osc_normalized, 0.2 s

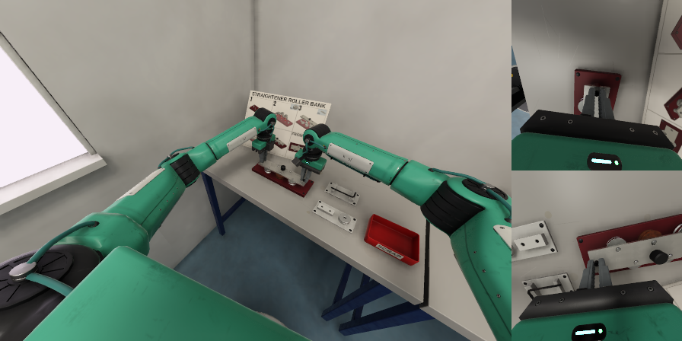R 682 26 57, 0 0 -100, 30 96 0, 9. L 739 235 57, 1 1 -100, 94 -33 0, 8. Base. Camera 135 32 577, 68 27 -68, 37 -93 0

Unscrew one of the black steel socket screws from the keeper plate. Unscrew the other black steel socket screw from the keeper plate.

[0.000, 0.000, 0.000, -0.001, -0.002, 0.697, 1.00, -0.001, -0.001, 0.007, 0.004, -0.013, 0.685, 1.00, 0.000, 0.000, 0.000]
